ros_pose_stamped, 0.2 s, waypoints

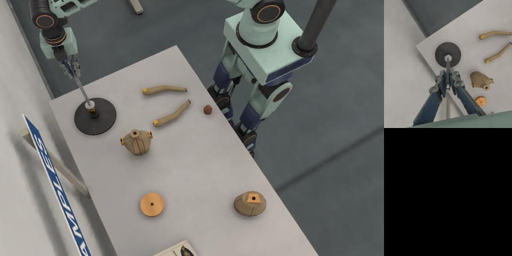R 664 -173 329, 1 1 -100, -97 25 -1, 11. Base. Camera 644 615 1344, -21 -36 -91, -88 48 1
pose: {position: {x: 0.6644, y: -0.1727, z: 0.3287}, orientation: {x: -0.611, y: 0.792, z: 0.002, w: 0.008}}
gripper: {position: 0.0108}
base: {forward: 0.0000, left: 0.0000, turn_left: 0.000}

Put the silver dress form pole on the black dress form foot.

pose: {position: {x: 0.6628, y: -0.1712, z: 0.3257}, orientation: {x: -0.611, y: 0.792, z: 0.003, w: 0.006}}
gripper: {position: 0.0000}
base: {forward: -0.0001, left: -0.0001, turn_left: 0.000}
